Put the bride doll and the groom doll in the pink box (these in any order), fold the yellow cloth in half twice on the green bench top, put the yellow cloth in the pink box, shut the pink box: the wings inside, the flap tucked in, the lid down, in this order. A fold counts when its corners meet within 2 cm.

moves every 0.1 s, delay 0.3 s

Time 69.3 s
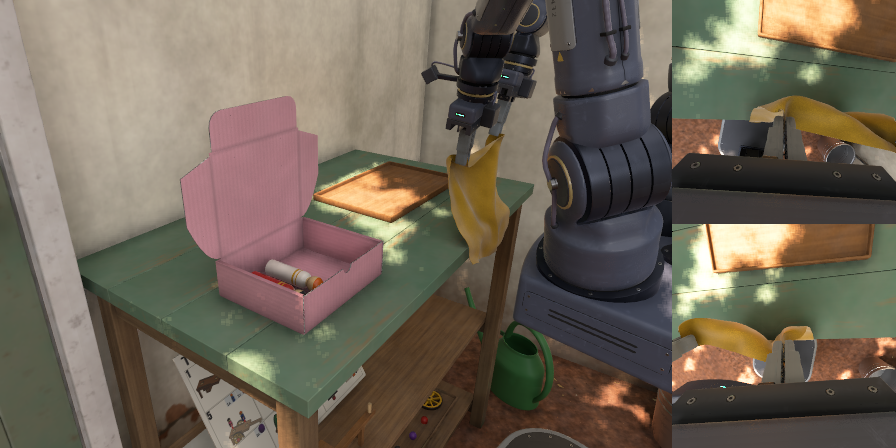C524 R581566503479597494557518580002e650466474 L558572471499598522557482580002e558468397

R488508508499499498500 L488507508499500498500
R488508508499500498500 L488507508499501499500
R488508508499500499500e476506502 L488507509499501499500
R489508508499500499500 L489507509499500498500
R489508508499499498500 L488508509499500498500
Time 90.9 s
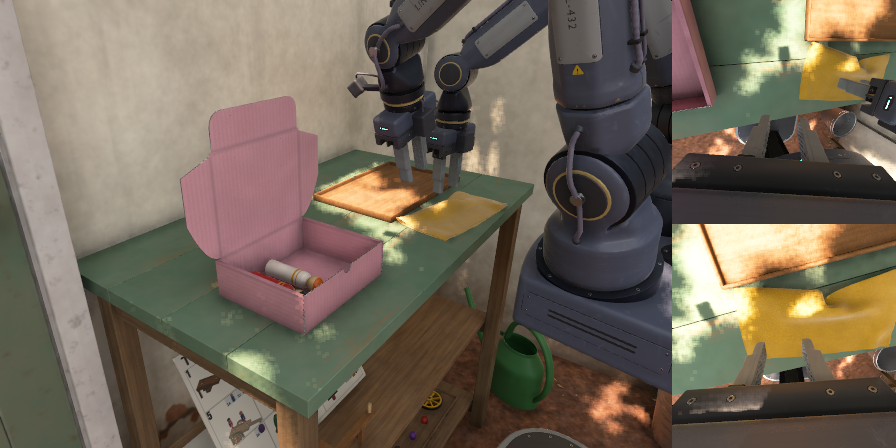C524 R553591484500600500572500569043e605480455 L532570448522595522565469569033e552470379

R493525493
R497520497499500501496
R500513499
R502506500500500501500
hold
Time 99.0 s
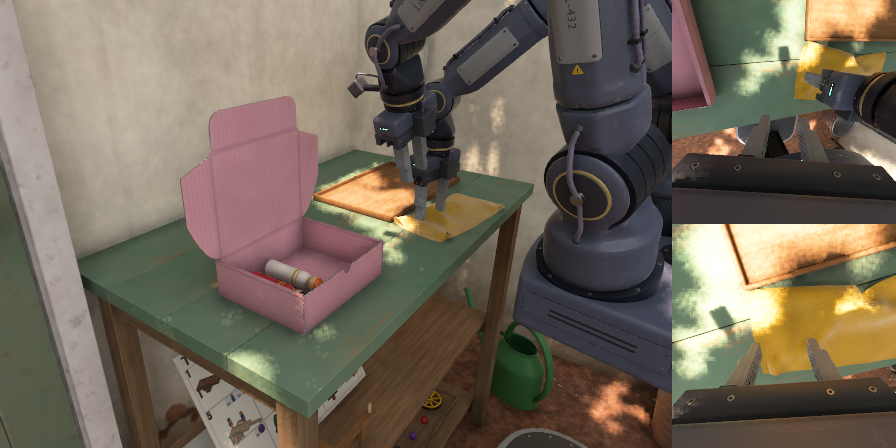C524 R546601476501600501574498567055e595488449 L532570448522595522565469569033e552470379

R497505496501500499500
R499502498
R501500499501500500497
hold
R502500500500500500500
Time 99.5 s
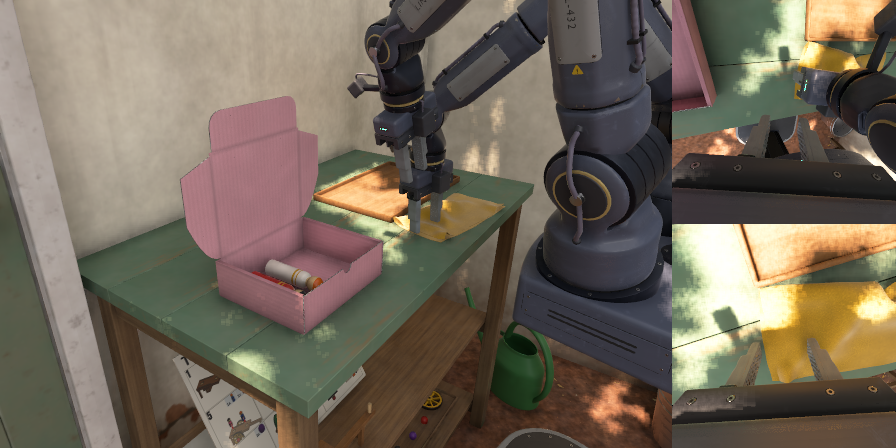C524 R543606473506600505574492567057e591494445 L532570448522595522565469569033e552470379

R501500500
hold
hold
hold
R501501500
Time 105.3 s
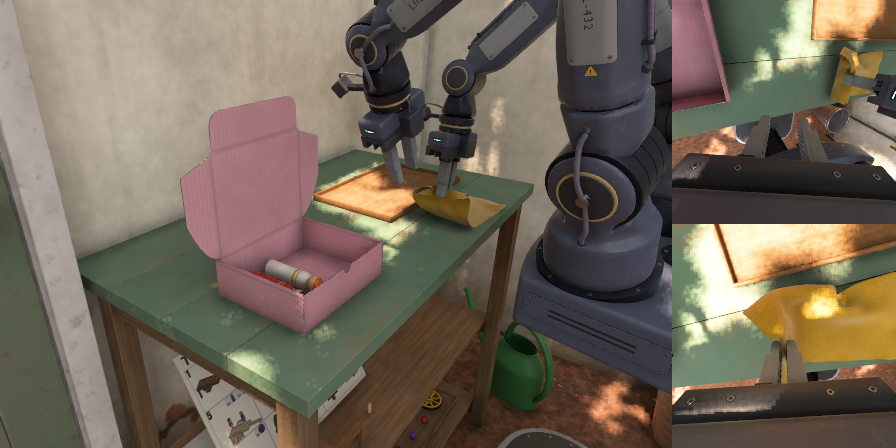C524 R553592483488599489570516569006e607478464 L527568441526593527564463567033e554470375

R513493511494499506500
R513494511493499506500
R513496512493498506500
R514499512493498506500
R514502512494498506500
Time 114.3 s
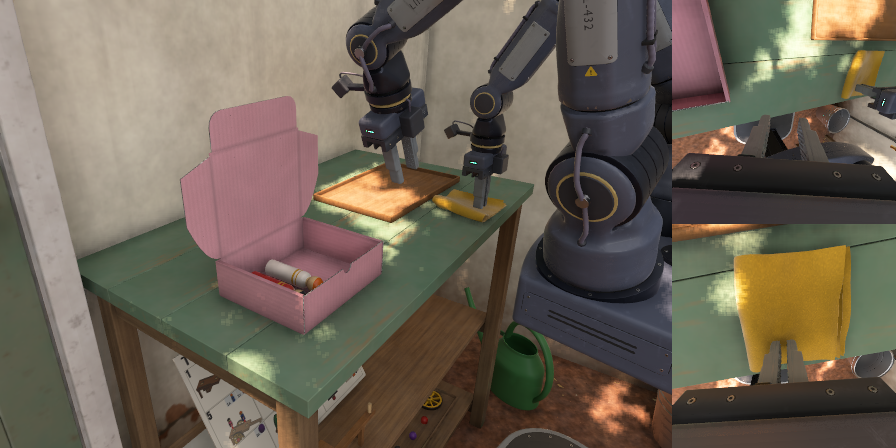C524 R577604497503600504565495576007e606480467 L527568441526593527564463567033e554470375

R501500500
hold
hold
hold
R501501499
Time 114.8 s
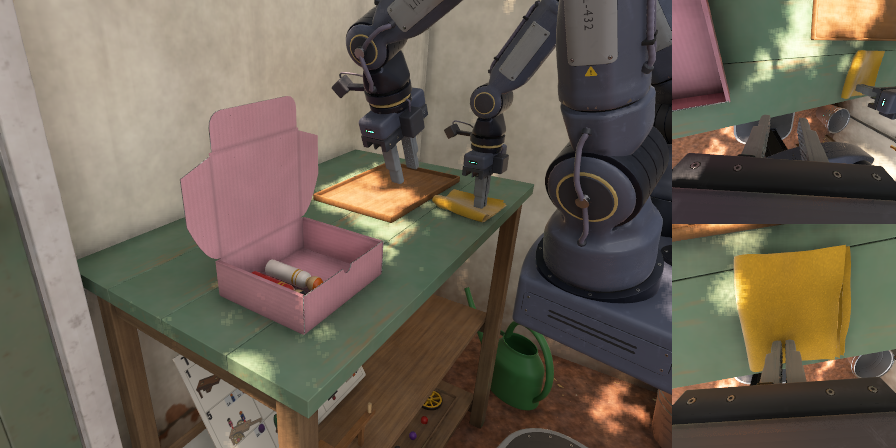C524 R577604497503600504565495576004e606479467 L527568441526593527564463567033e554470375

R501503499
R501505500
R501505500
R501505500
R502504500
R502502500
hold
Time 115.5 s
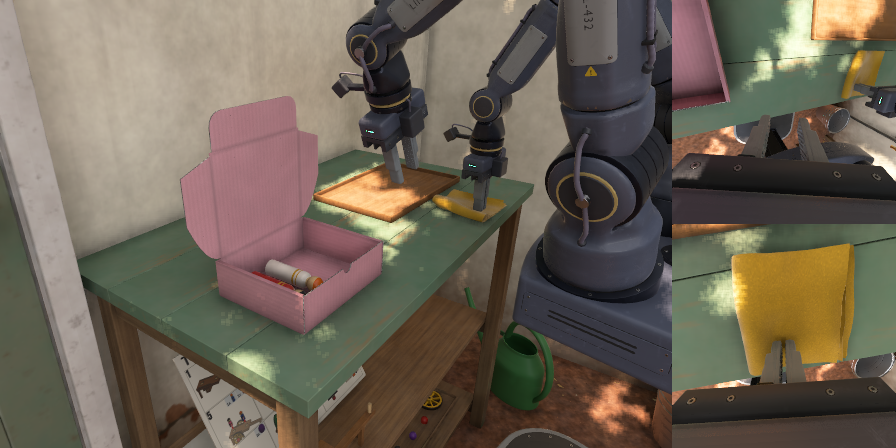C524 R577606497503600504565495576004e605481467 L527568441526593527564463567033e554470375

hold
R501500500
hold
hold
R502500500
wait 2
R501500500
hold
R501501501
R502502501
R503502502
R504502503
R505502504
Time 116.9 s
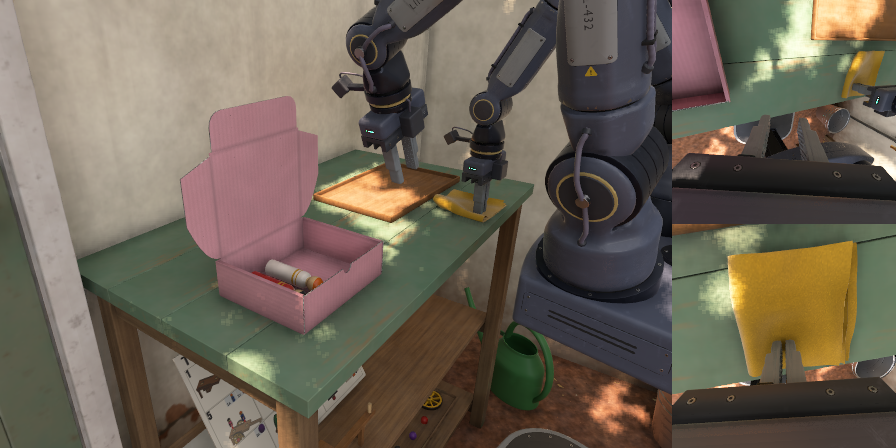C524 R578608497503600503565495576004e604481468 L527568441526593527564463567033e554470375

R505502504
R505502505
R505502505
R505502504
R504502503
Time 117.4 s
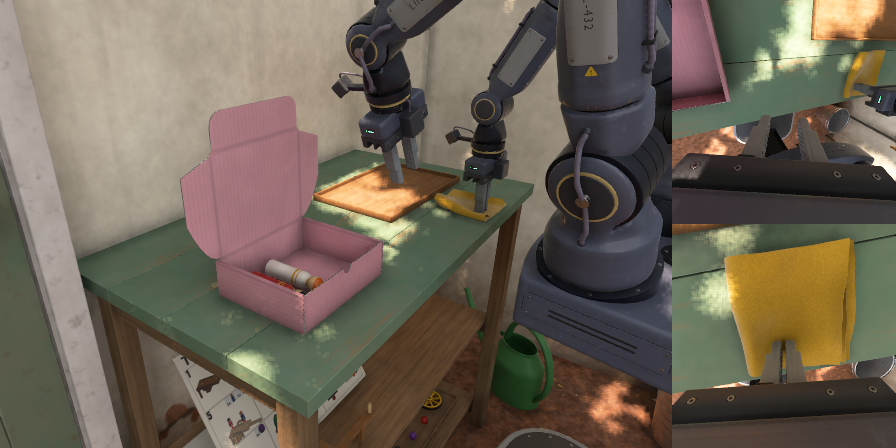C524 R579608498503600503565496576004e605481470 L527568441526593527564463567033e554470375

hold
hold
hold
R502498501500500501505
R502494501499500502512
R503490501498500502500
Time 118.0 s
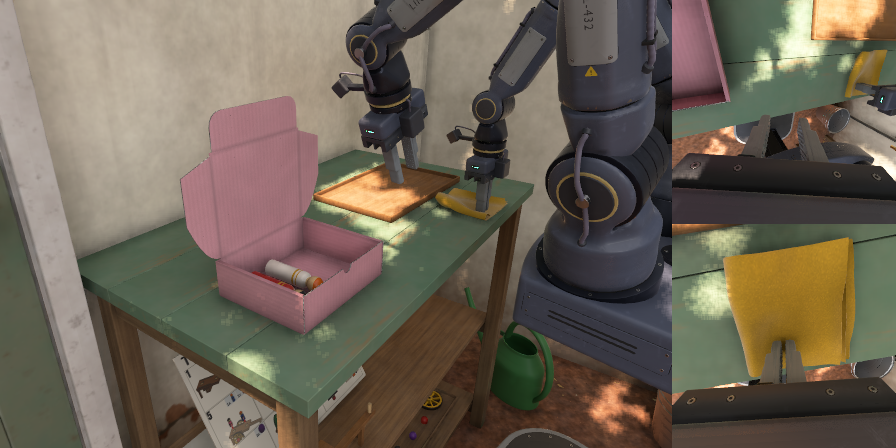C524 R580608500503600503565496576004e605481471 L527568441526593527564463567033e554470375

R503488501498500502516
R506490504498500502500
R509494506499500501503
R512497509
R512498510500500500503
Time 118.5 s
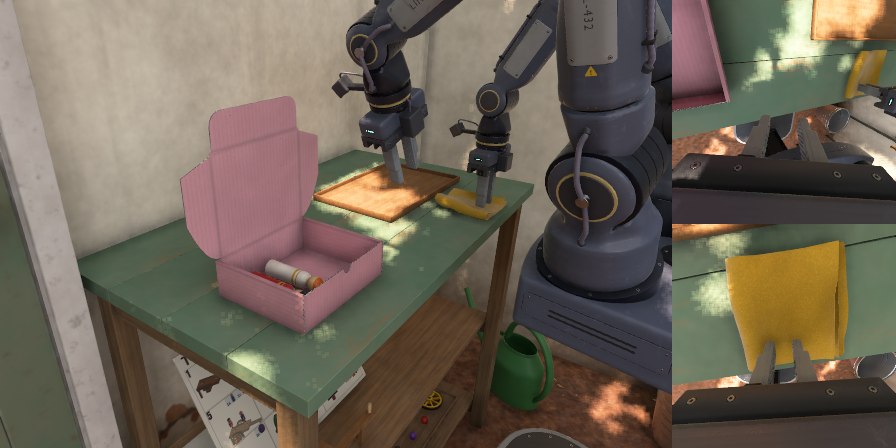C524 R580604500500600501565500576020e609479473 L527568441526593527564463567033e554470375

R513498509
R513498509500500500504
R513498509
R513499510500500500503
R512499509
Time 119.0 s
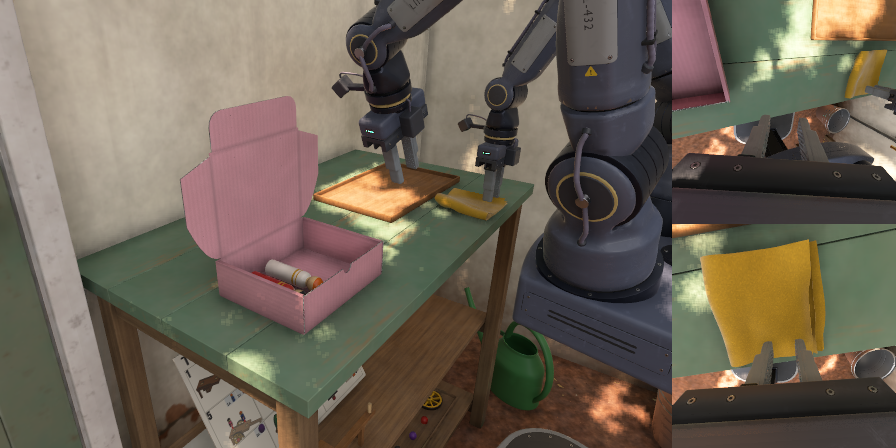C524 R586603505499600500565501576030e614477477 L527568441526593527564463567033e554470375

R511501508
R507506505
R504510502
R502511500
R501509499
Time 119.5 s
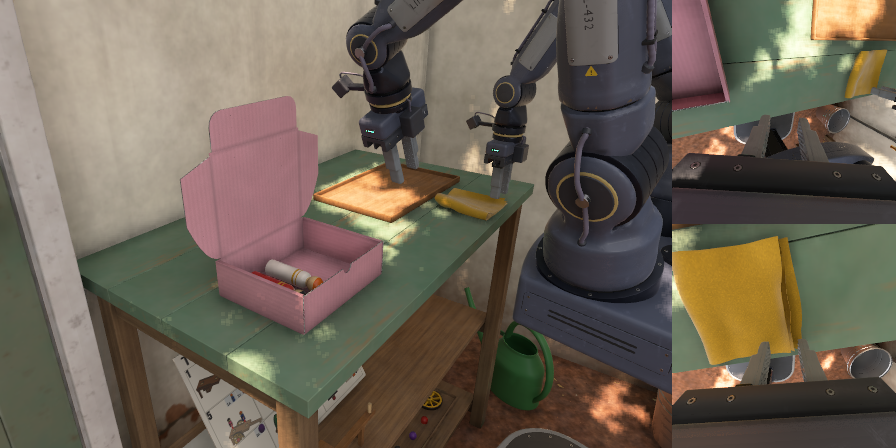C524 R592603510499600500565501576033e617476480 L527568441526593527564463567033e554470375

R501505499
hold
R501500500
hold
R500500500500500500490
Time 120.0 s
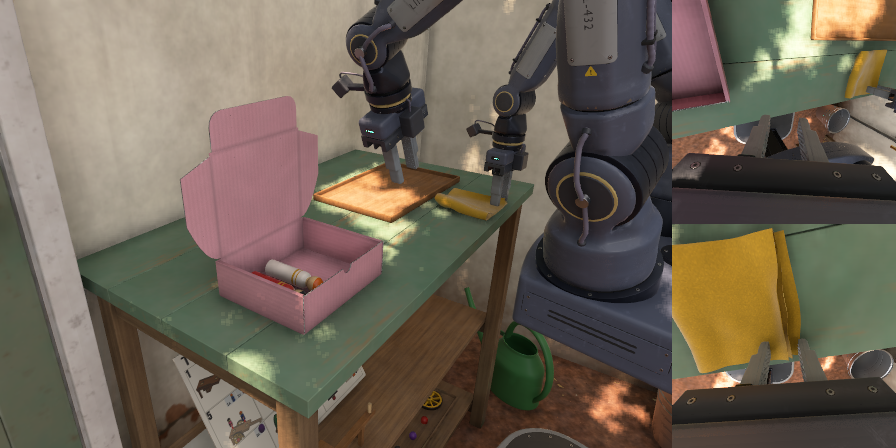C524 R592607510500600500565501576033e615478483 L527568441526593527564463567033e554470375

R500499500500500500490
R501499500500500500490
hold
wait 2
R500500499500500500492
R499500498e496501495
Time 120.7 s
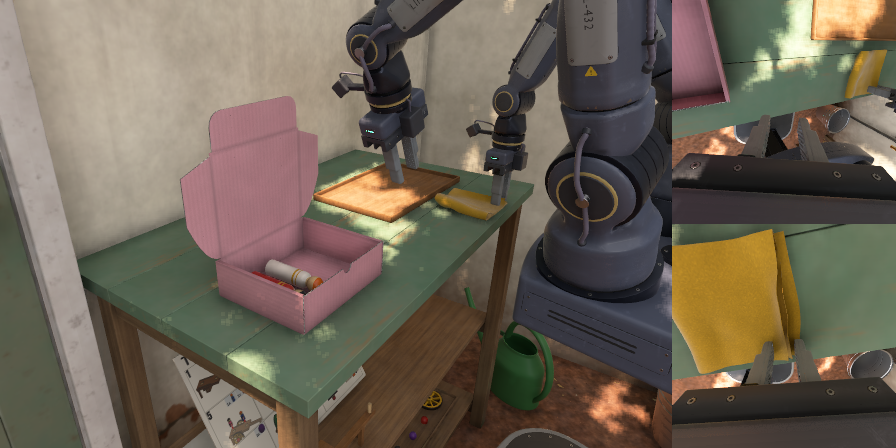C524 R592607510500600500565501576023e615478484 L527568441526593527564463567033e554470375

R499500497500500500493
R498499496
R498499496500500500495
R498499496
R498500496
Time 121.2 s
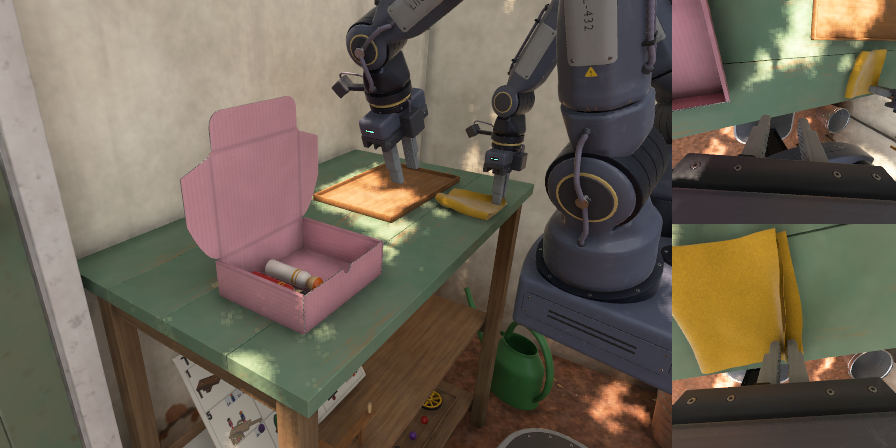C524 R591607509500600500565500576006e613479482 L527568441526593527564463567033e554470375

R498500496
R498500496
hold
hold
hold
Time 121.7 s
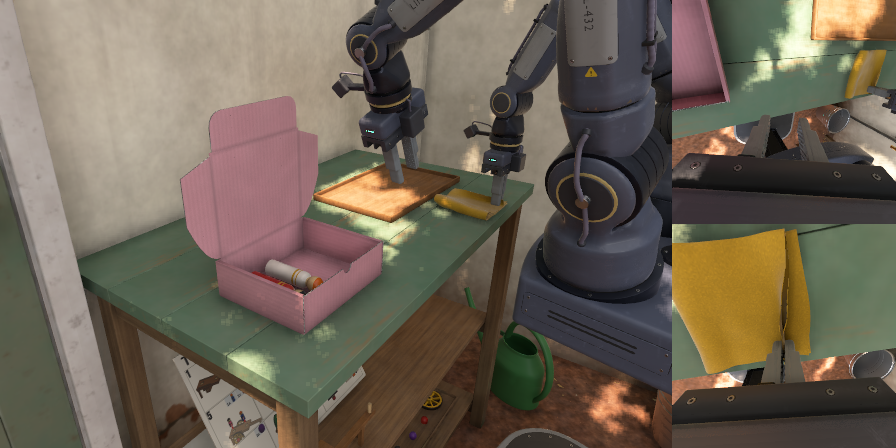C524 R590607507500600500565500576002e613479481 L527568441526593527564463567033e554470375

R501498500498500502500
R501497501496500504500
R502497502494500506500
R503497502493500506500
R503498502493500506500
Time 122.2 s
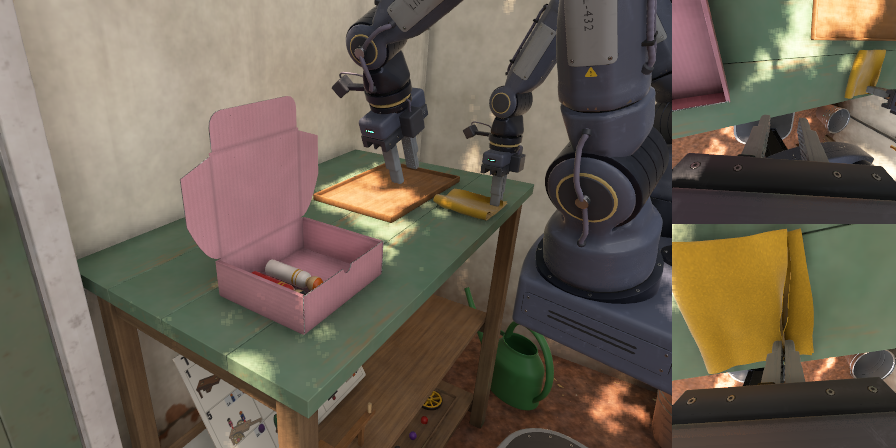C524 R589607507498600498565503576002e615478483 L527568441526593527564463567033e554470375

R503499502493500506500
R503499502494500506500
R503499502494500506500
R503499502493500506500
R503499502493500506500
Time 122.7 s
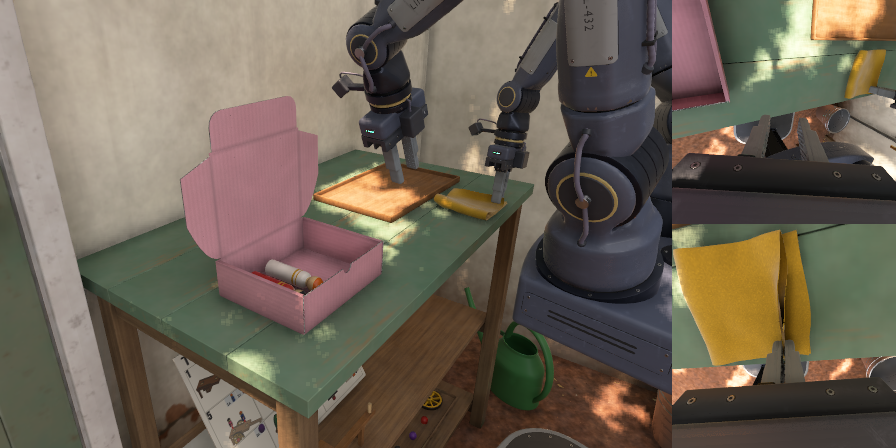C524 R590606508489599487564517575002e623478492 L527568441526593527564463567033e554470375

R503499502494500505500
R502499502495500504500
R501499501497500503500
R501499500
hold
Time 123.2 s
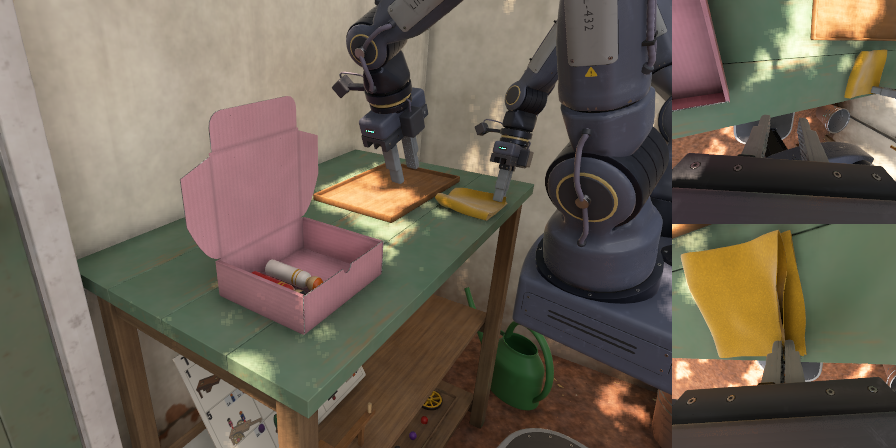C524 R592606509480595477562531572002e631480502 L527568441526593527564463567033e554470375

hold
hold
hold
R501499500500500500514
R501499500500500500509
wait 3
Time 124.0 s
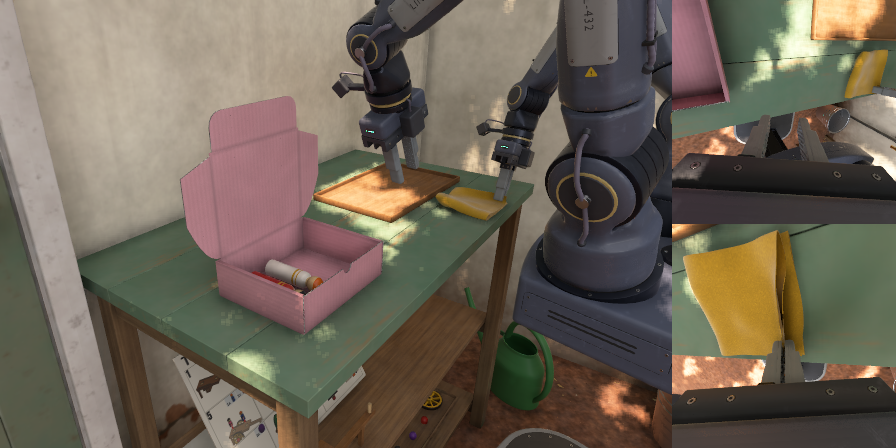C524 R592606510477594474561535571002e633481504 L527568441526593527564463567033e554470375

hold
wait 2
R501498500500500500513
R501497500
R502496501500500500522
R502495501
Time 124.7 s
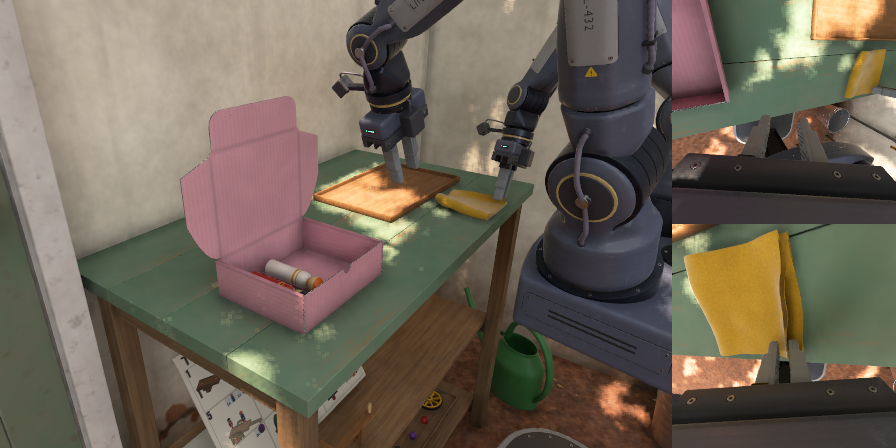C524 R592606510477594474561535571011e633481504 L527568441526593527564463567033e554470375

R502495501
hold
hold
hold
R501499500 L503501502
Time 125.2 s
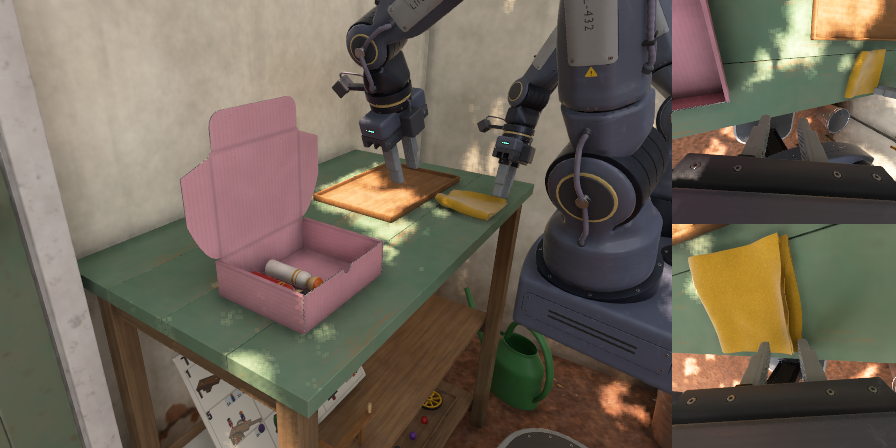C524 R592604510477594474561535571033e634480503 L527568441526593527564463567033e554470375

R501498500 L505502506500499501505
R502496501 L509505512499499501500
R502494502 L513507517498499502503
R502493502 L515509520497500502500
R503491502 L515509520497500502500
R503490503 L515509521498499503500
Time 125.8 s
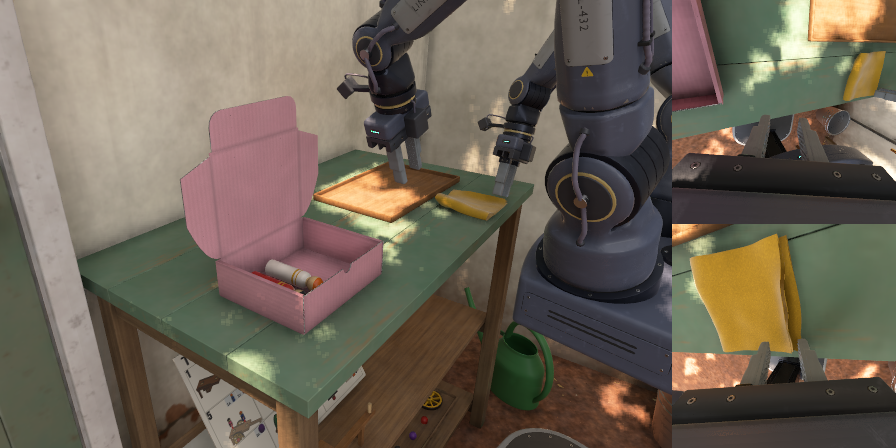C524 R593603511477594474561535571033e635479502 L530570445524594526564465568038e553470377

R502489505 L515508521498499503503
R501490506 L515508521498499502500
R501491508 L515509521497499502504
R501492509499500501500 L515509521498499503500
R500492509 L515508520498499503500
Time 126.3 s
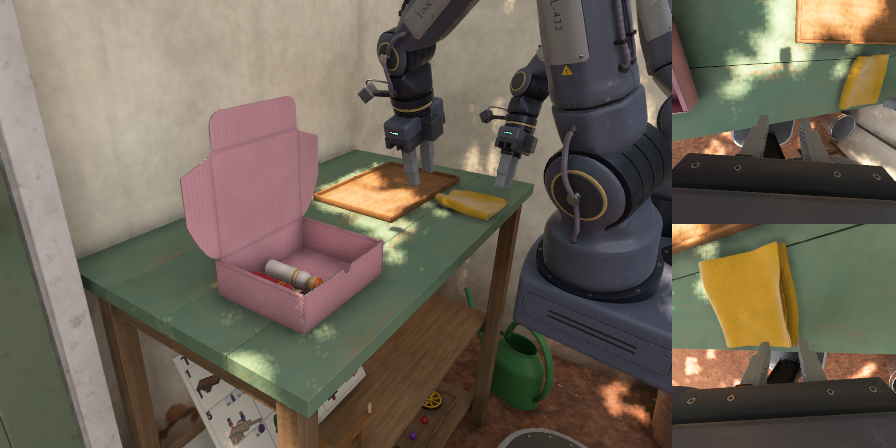C524 R594598513477594474561535571033e637477500 L537574455520596521565471570036e549471384

R499493510 L515508520498499502500
R500493510 L515509521497499502503
R500494511499500501500 L515509521497500502500
R500494511 L515509520498500503500
R499494511 L515509520498499503500
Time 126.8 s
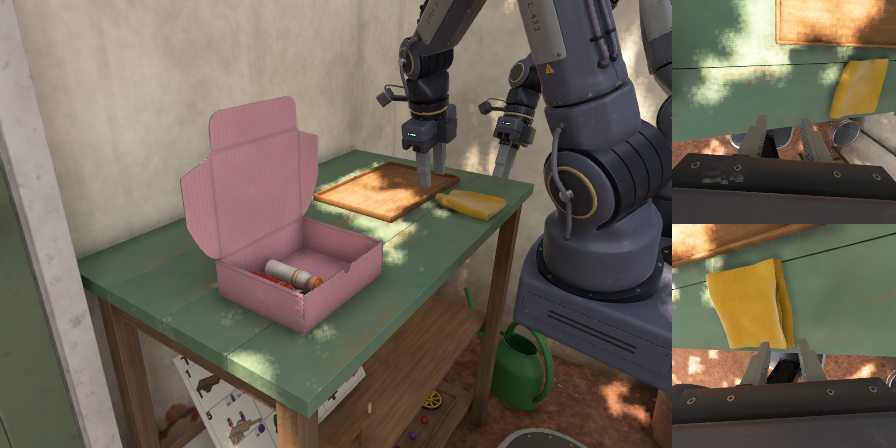C524 R593594518476593473561536571033e639477500 L544579466516597517564477573043e547472396

R499494508 L515509520498499502503
R500495506 L515508520498499502500
R500497505499500500500 L513507518498499502500
R500498504 L510506514
R500498502 L506504509499500501500
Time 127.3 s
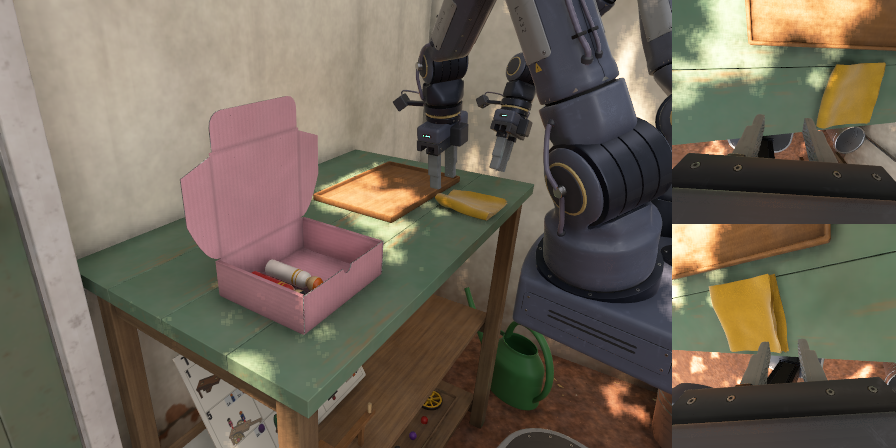C524 R593592523476593472560537571033e640477501 L552584478512599512564483575046e549474410

L503501504
hold
hold
hold
hold
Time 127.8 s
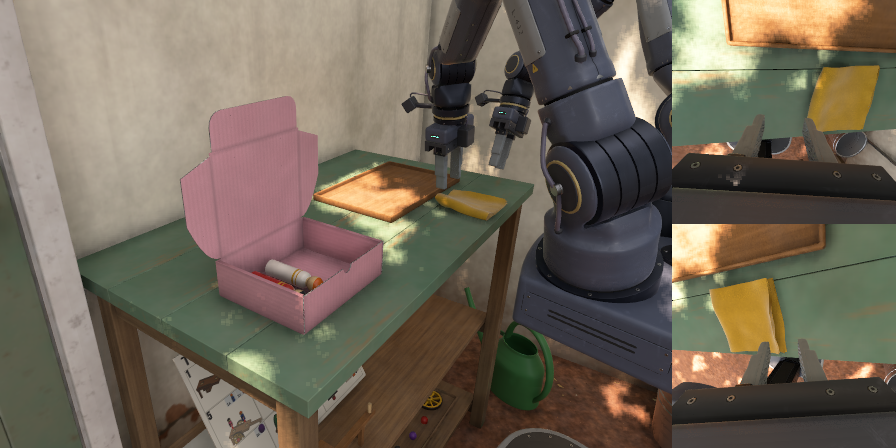C524 R593591525476593471560538570033e640478501 L556586483509599510564486575046e551476419

R500499498
R499499498 L500500498
hold
hold
L500499499
hold
L500499499
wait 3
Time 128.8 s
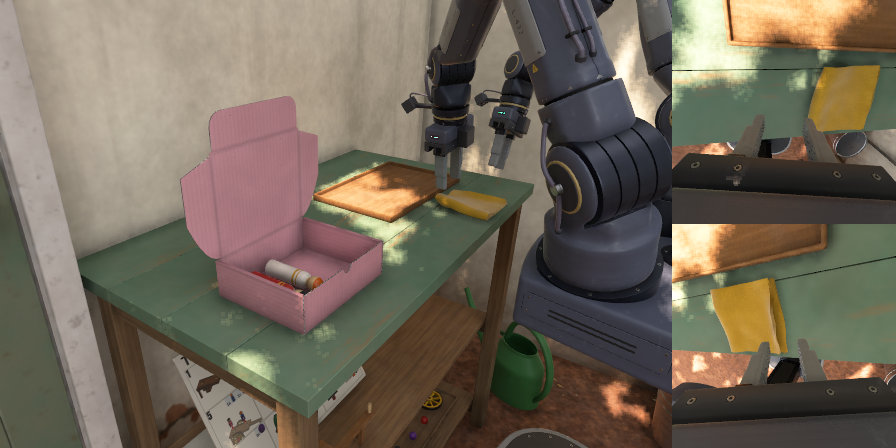C524 R593591525476593471560538570033e640478501 L555586483510599510564486575046e551476419

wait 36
R500502493503499499500 L499498498501502501500
R498506485506498496500 L497497497502505501503
R497510475510497493500 L494495494504509501500
R496513470512497491500 L490493492506513501500
R495515466514496489500 L489491491507515501500
R495515467513496489500 L488491491507516502494
R496511473511497492500 L489491492507516502500
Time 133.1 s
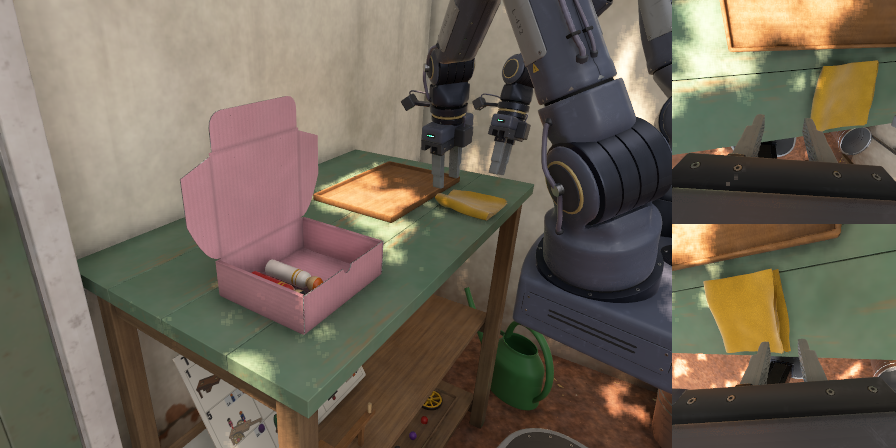C524 R591595517484597482560524576033e635475495 L553585481509599514573484566049e549475414

R498509480508498494500 L489491491507516502493
R500510489505499497500 L490491492507516502500
R500513496 L490491492507516502500
R501513501500500500500 L490491492507517502500
R502510501 L490491492507516502500
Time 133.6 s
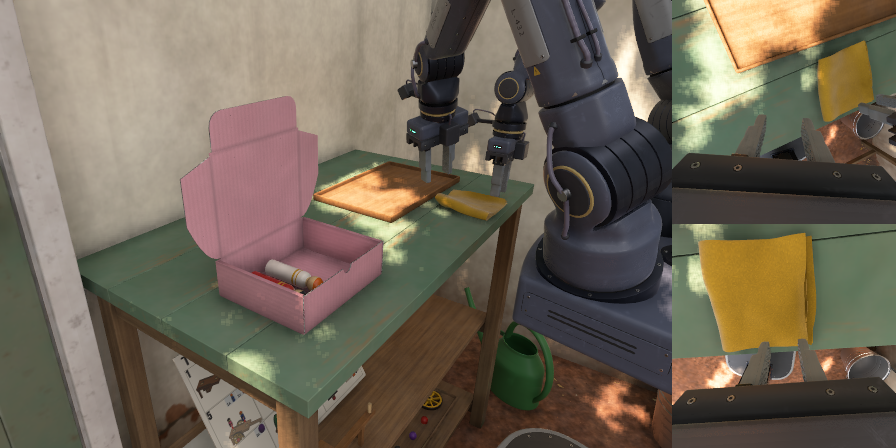C524 R589601505498600498558503581033e623474483 L547581478511597523588479544042e545474405

R502507501 L490491491507516502500
R502506501 L490491491507516501497
R502505501 L489491491507517501507
R501504501 L489491491507516502500
R501502500 L489490491507516502500
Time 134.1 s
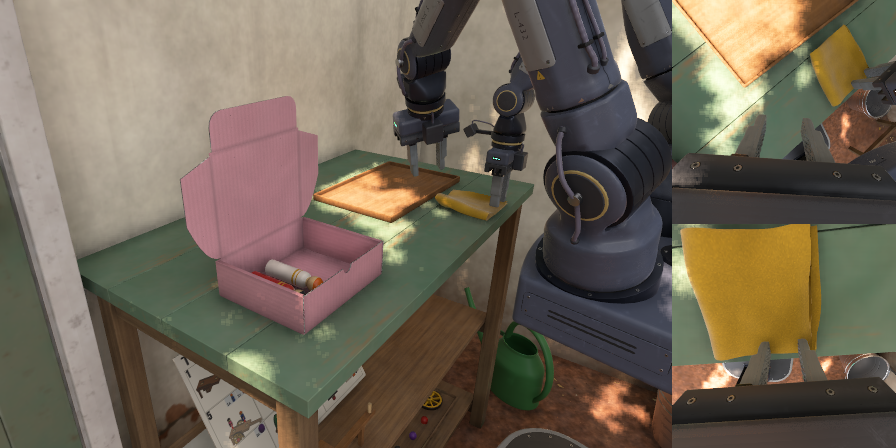C524 R590606505499600498558502581033e618477484 L542576474516594531597479513042e542474395

L490490490507516502506
L490491491507516502500
L491491491507516502500
R501497500 L490491491507517502500
R501492500500500500504 L491491491507517502500
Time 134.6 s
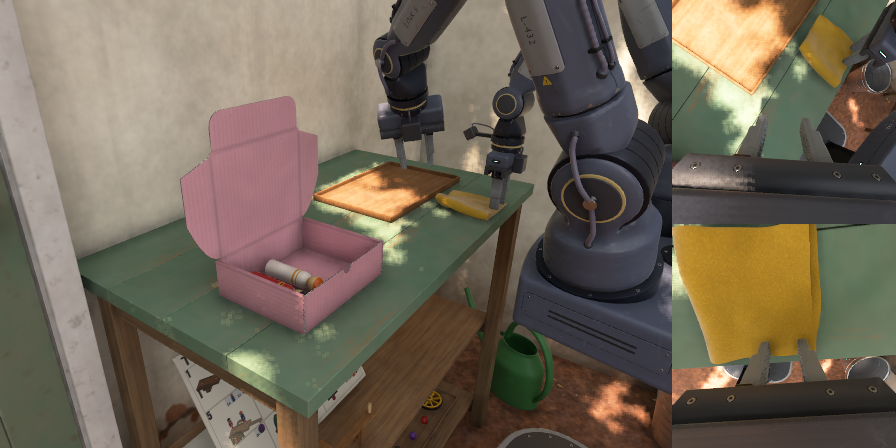C524 R590608506498600499558502581033e617478485 L536572469523590537597482483039e540475386

R500485503499500501500e509493495 L490491491507516502500
R498480507498500501511 L490491491507516502497
R494479515498500502500 L491491491507516502500
R492481521498500502507 L491491491506516502500
R490485523497500502500 L491491491506516501500
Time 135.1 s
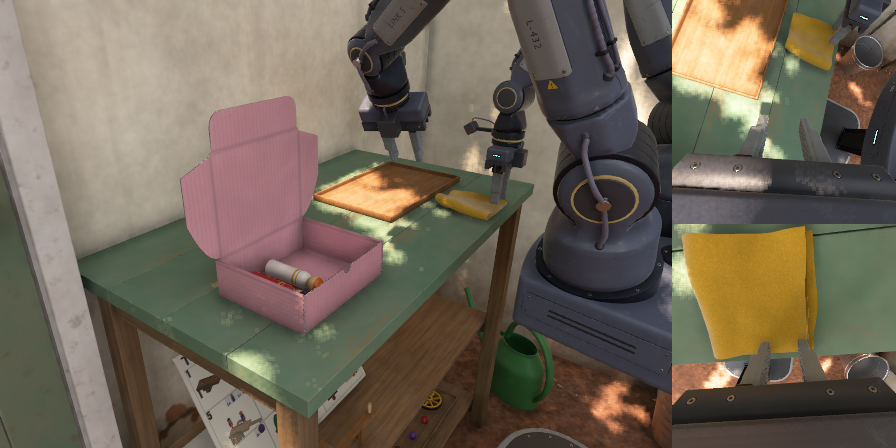C524 R590603506498600498558503581034e619477484 L530568465532586540588489454034e539476380

R490489518 L491492491506515501500
R492494511 L494494493505511501500
R496497505 L497496495503507501500
R499499502
R500500500500500501504 L500499499501501500500
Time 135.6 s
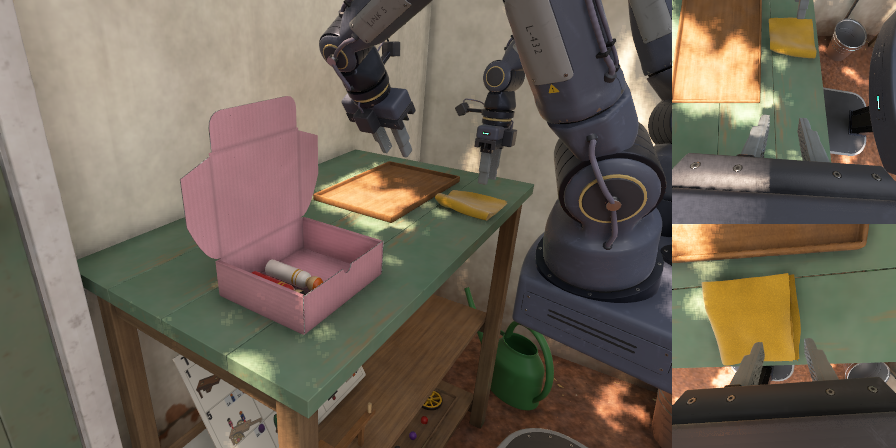C524 R585596516495600494558508581049e624475488 L525563460540583539572498431034e537477378

hold
hold
hold
R501500500500500500497
hold
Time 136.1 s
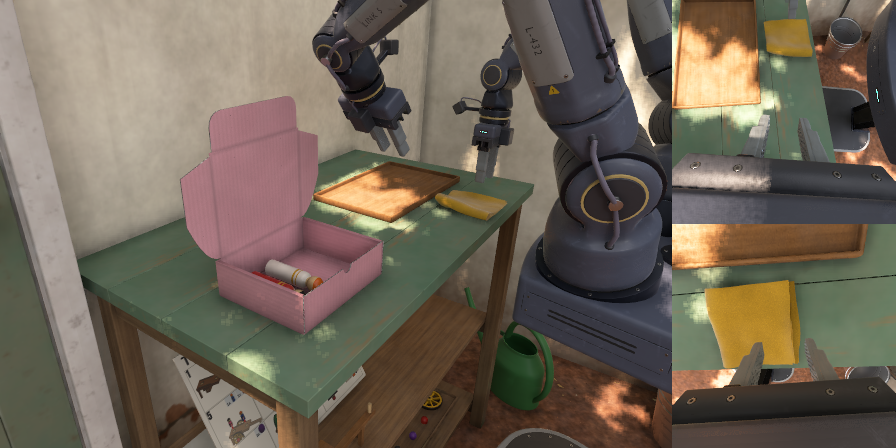C524 R584596517495600494558508581053e624476488 L524563460542582540569500428034e537478377

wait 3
R501499500
R502499500 L502499500
hold
L502499500
hold
hold
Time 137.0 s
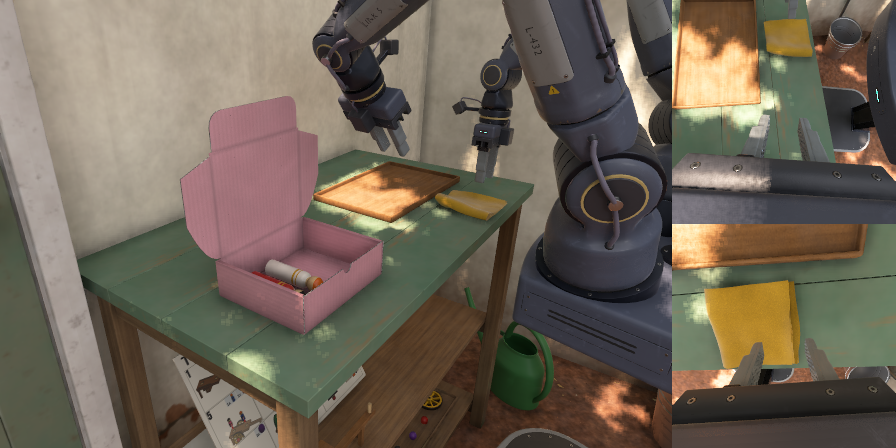C524 R584596517495600494558508581050e624476488 L524563460542582540569500428034e537478377

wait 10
R500508501501500499500
R499516501
R499520501
R500519501
R501516500
R502513499
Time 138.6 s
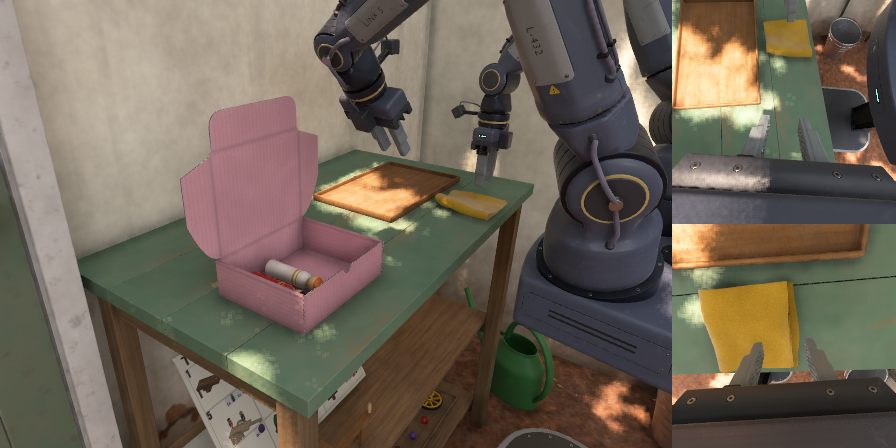C524 R584599517496600494558507581050e621477489 L524563460542582540569500428034e537478377

R501509499
R501507499
R501505500
R501504500
hold
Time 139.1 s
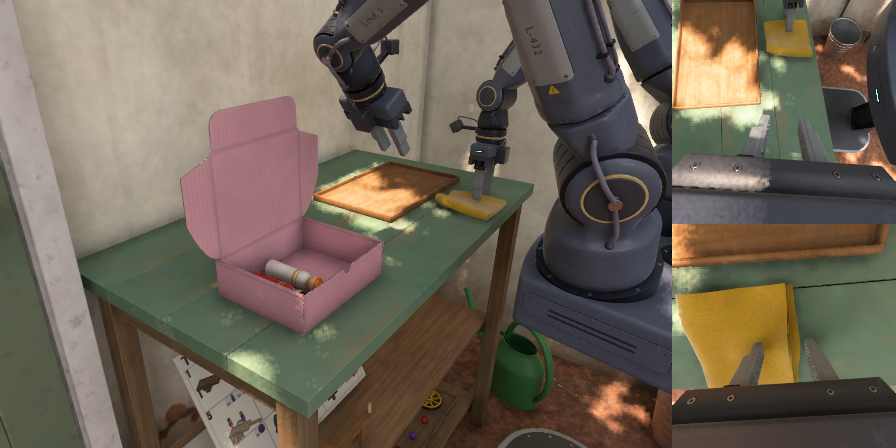C524 R584607517496600494558507581050e616482493 L524563460542582540569500428034e537478377

hold
R501502500500500500496
R501503500
hold
R501503500499500501506
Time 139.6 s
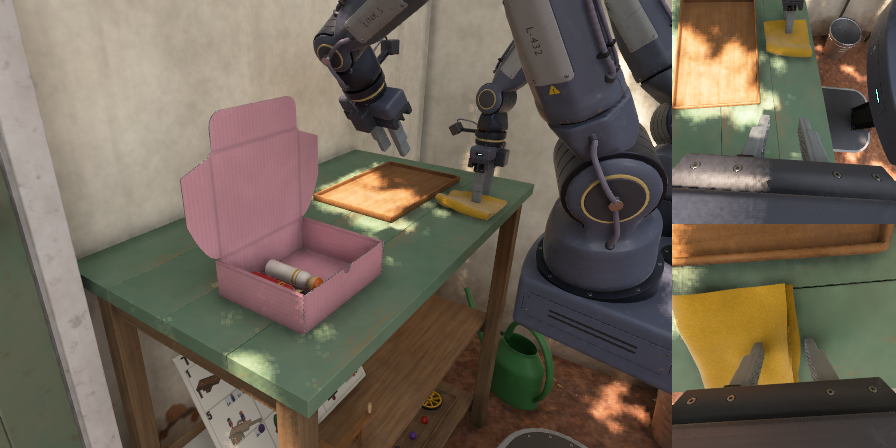C524 R584608517496600495558506581049e615482493 L524563460542582540569500428034e537478377

R500502498499500501504
hold
R498502496498500501504
R498502495
R498502494498500502504
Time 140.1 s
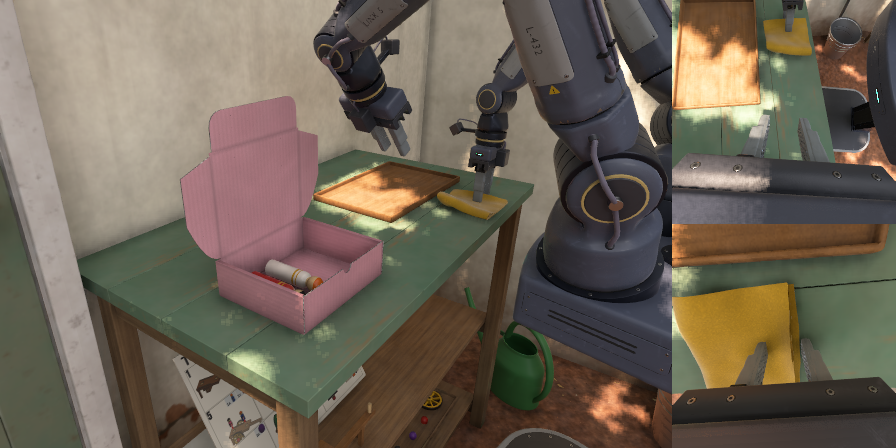C524 R584608518496600496558506581040e615482493 L524563460542582540569500428034e536478377

R497502493
R497502494498499501504
R497502494498500501500
R497502495498500502504
R497502494
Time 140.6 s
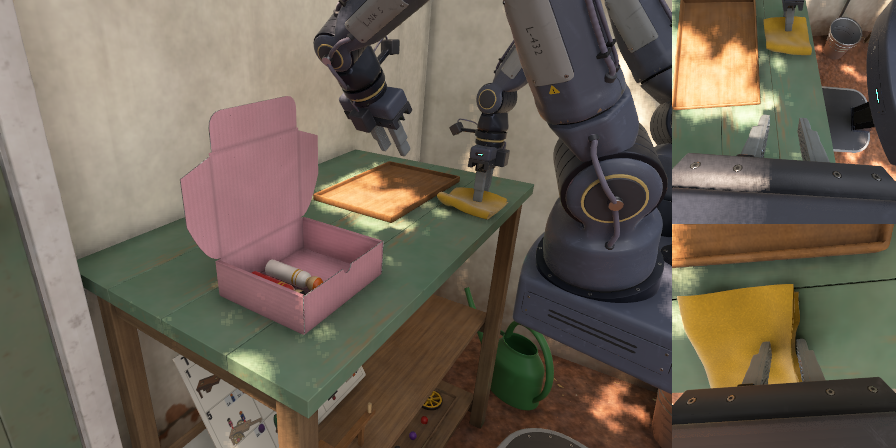C524 R584608517495600495558507581030e615482493 L525563460542582540569500428034e537478377

R498502496498500502505
R497502495497500502500
R498502496497500502506
R498502495497500502500
R499502495498500502506
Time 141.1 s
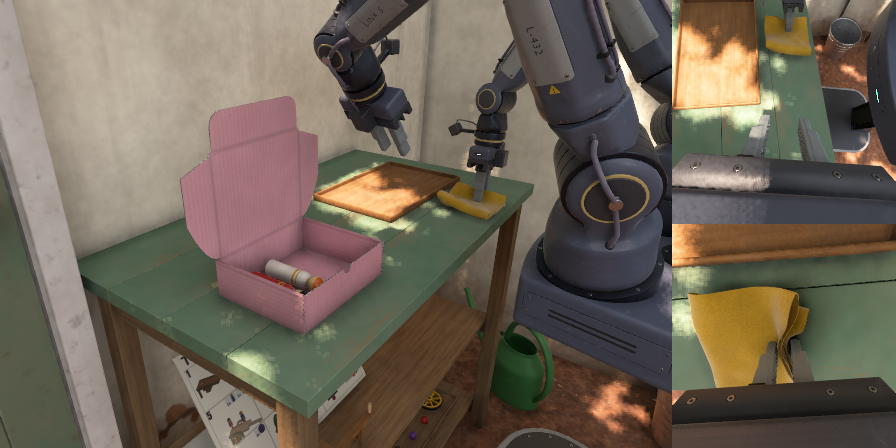C524 R582608516494600492558510581015e616482494 L524563460542582540569500428034e537478377

R498502495
R499502496499500501508
R499502495
R499502496499500500508
R499502496
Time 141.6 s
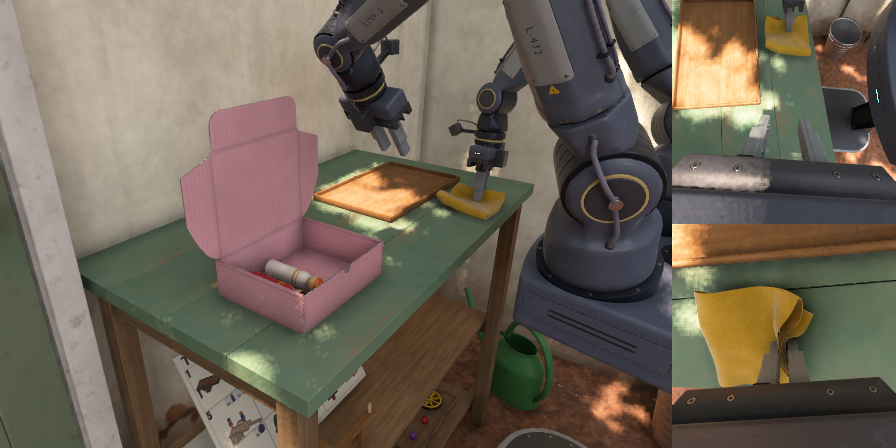C524 R581608514492599489558514580008e617483496 L524563460542582540569500428034e537478377

R499502497500500500490
hold
R501502499500499500505
hold
hold
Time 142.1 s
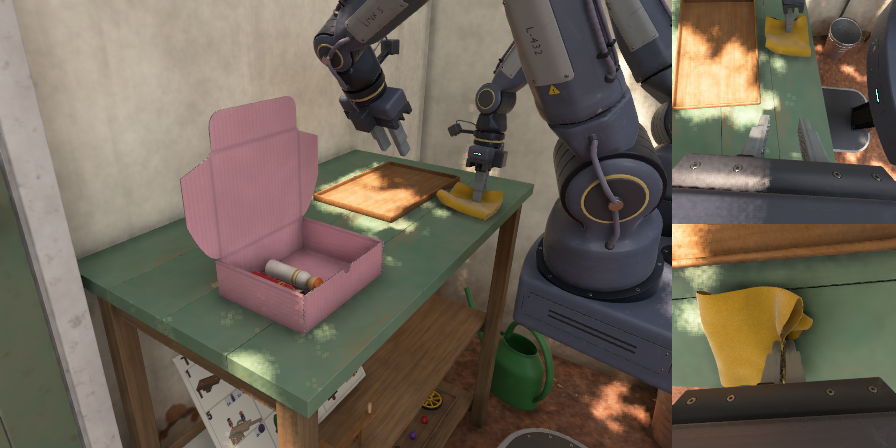C524 R581608514492599489558514580003e617483496 L524563460542582540569500428034e537478377

hold
hold
hold
hold
R501501499500500500497
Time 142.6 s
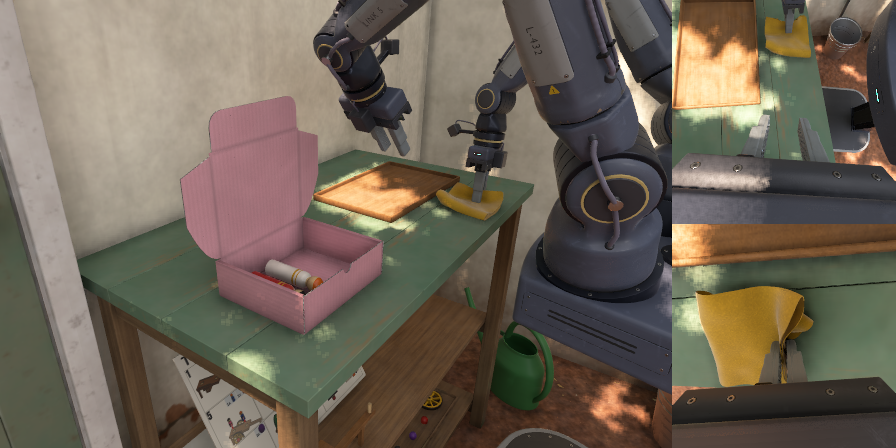C524 R581608513492599489557514581006e617483496 L524563460542582540569500428034e537478377

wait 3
R502501500
hold
R502501500500501500509
hold
R502501500500500500500
R502499500
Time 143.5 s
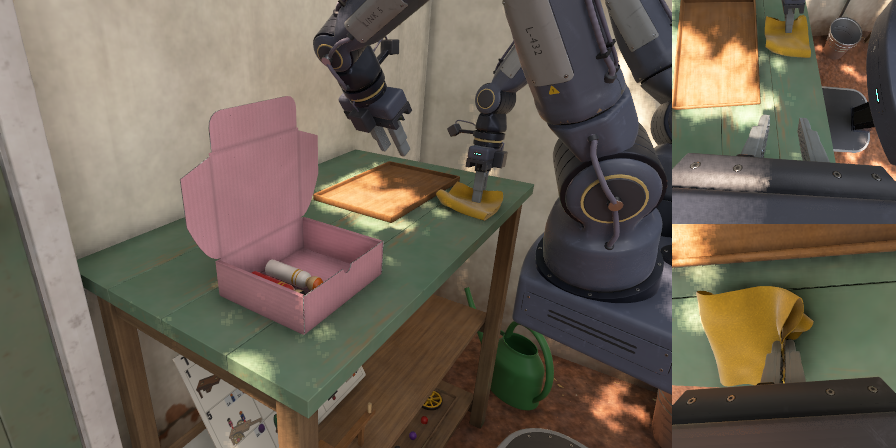C524 R581608513492599489557514581003e617483496 L524563460542582540569500428034e537478377

R501495499499500501500
R500489498498500501500
R500483497498500502500
R498479495498501502500
R496478493498502501500
